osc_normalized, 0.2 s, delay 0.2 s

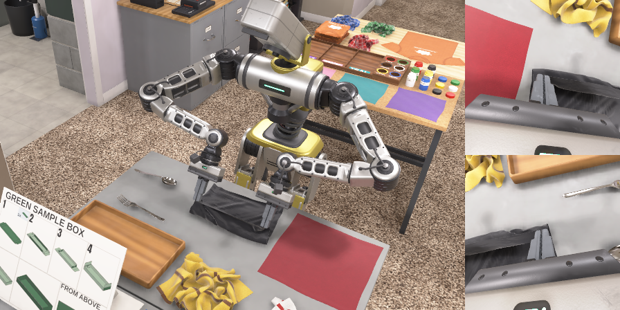R 428 -97 883, 54 0 -84, 5 -100 3, 2. L 414 151 882, 54 -1 -84, 4 -100 4, 2. Base. Camera 1433 566 1952, -71 -38 -59, -50 86 5

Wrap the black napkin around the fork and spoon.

[-0.029, -0.005, -0.077, 0.008, -0.050, -0.001, 1.00, -0.029, 0.000, -0.073, 0.000, -0.049, -0.004, 1.00, 0.000, 0.000, 0.000]
